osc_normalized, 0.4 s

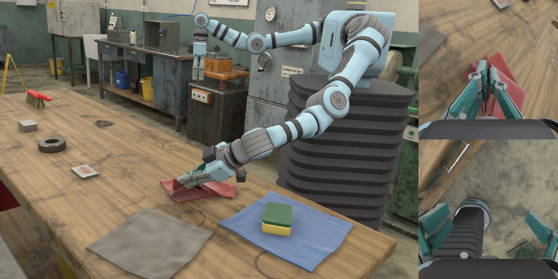R 553 -212 208, 0 0 -100, 0 -100 0, 120. L 531 459 58, 70 -36 -61, -7 -89 44, 3. Camera 462 1321 484, 2 -94 -34, -100 -4 5

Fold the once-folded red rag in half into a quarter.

[0.000, 0.000, 0.000, 0.000, 0.000, 0.000, -1.00, 0.002, 0.000, 0.005, 0.006, 0.054, 0.036, 0.91]
